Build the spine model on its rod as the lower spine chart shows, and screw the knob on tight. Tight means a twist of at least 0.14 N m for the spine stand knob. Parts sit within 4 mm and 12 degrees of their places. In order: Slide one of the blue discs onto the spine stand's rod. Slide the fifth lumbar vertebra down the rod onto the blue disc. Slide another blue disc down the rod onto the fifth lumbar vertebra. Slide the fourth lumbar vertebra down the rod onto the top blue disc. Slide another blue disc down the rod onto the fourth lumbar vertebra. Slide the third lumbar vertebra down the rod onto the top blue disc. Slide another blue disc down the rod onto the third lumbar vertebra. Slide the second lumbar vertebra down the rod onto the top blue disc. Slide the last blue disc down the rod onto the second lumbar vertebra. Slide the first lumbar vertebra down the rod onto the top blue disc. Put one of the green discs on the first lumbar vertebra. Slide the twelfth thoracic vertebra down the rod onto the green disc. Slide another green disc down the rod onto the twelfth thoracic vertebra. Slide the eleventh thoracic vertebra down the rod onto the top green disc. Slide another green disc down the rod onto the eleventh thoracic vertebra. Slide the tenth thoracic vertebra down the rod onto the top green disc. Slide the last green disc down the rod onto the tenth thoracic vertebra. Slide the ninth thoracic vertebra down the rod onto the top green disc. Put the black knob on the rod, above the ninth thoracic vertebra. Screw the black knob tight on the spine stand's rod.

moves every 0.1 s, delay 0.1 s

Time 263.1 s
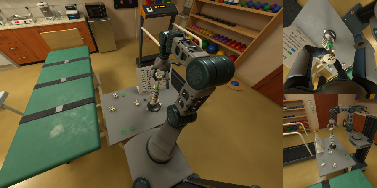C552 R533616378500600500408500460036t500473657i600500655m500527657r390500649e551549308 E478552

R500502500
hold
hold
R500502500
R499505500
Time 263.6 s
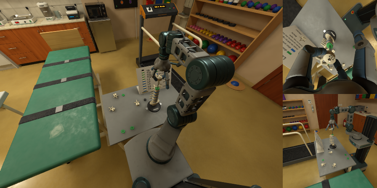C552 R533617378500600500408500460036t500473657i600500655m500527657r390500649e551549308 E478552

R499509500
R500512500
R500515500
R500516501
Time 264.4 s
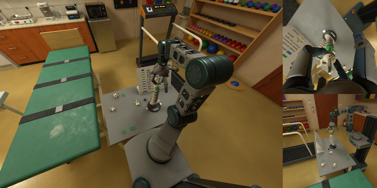C552 R533628378500600500408500460036t500472657i600500655m500527657r390500649e550549310 E478552

R500508499
R500505500
Rt500505498m500494498
hold
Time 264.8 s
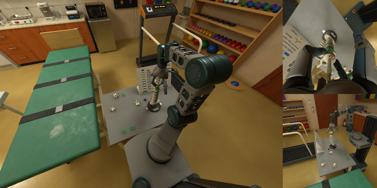C552 R533632378500600500408500460036t500472657i600500655m500527657r390500649e550549310 E478552

hold
Rt500501500i502500499m500497500r499500499
Rt500488503i508500496m500513504r495500496
Rt500462506i516500490m500539506r491500493
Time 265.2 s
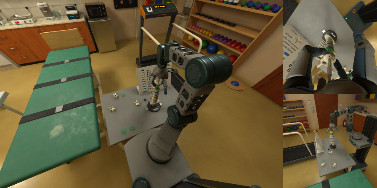C552 R533632378500600500408500460040t500470658i602500654m500529658r389500649e550549310 E478552

Rt500446503i518500488m500549504
Rt500451498i516500489m500547499r494500495
Rt500470494i511500491m500531495r495500495
Rt500485495m500521494r495500495
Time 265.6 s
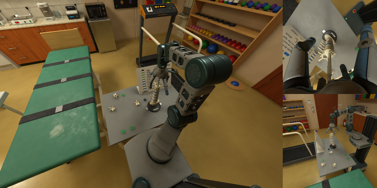C552 R533632378500600500408500460151t500413660i621500641m500582661r380500642e550549310 E478552

Ri503500497m500512496r496500496
hold
R500497500t500512500m500489499
R500492500m500488500
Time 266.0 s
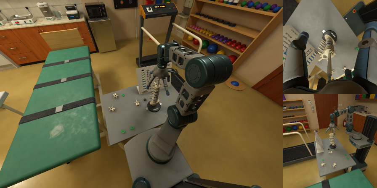C552 R533632378500600500408500460161t500407657i624500638m500593658r377500638e550549310 E478552

R500484500t500511500m500489500
R499475500t500511500m500489500
R498465499t500511500m500489500
R497458498t500511500m500489500
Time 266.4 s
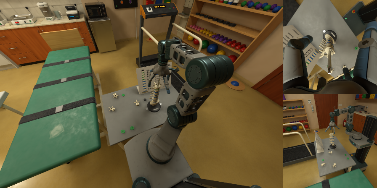C552 R532623378500600500408500460135t500424658i624500638m500577658r377500638e550549308 E478552

R496454496500504500500t500511500m500489500
R494453493500510500500t500511500m500489500
R487458486499515500500t500511500m500489500
R478468477499518500500t500511500m500489500e499501492
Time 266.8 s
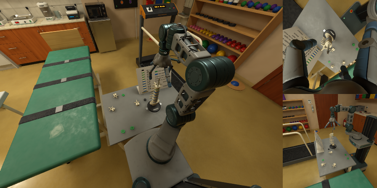C552 R530604375500600501405500469107t500438658i624500638m500564658r376500638e549549305 E478552

R471482470499519500500t500512500m500489500e502501487
R468497466499519500500t500512499m500489500
R467509465499519500500t500512489m500488496
R467517465499519500500t500512479m500487487
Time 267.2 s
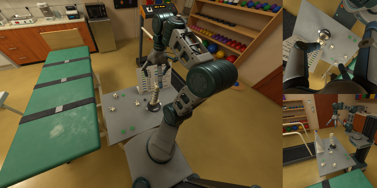C552 R517599361500600501400500499076t500455655i624500638m500549657r376500638e550551299 E478552

R469522466499519500500t500513473m500488480
R470526468499519500500t500510480m500487473
R471528470499519500500t500504490m500490480e514505504
R472530471500519500500t500502497m500497488e512504508
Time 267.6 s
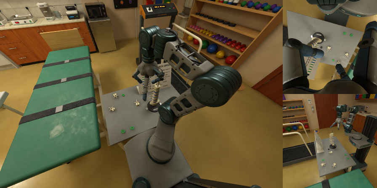C552 R505608350500600500403500523048t500468629i624500638m500534635r376500638e554553297 E478552

R474531472500519500500m500498496e506505508
R475533473500518501500m500499499e502504507
R478536475499518501500
R482539477499519501500
